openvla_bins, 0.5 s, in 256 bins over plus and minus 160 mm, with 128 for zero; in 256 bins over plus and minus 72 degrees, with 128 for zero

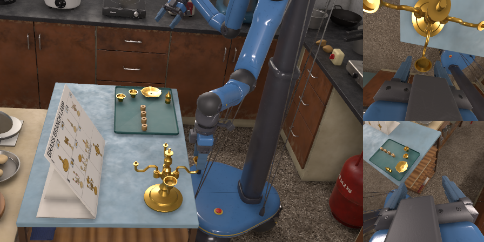R -85 -503 2242, -58 81 -11, -74 -45 50, 94. L 61 130 1488, -12 82 56, -9 -57 82, 60. Base. Camera 1126, 12 -82 -56

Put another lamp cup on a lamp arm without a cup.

128 128 128 128 128 128 255 127 114 123 125 127 129 163 128 128 128
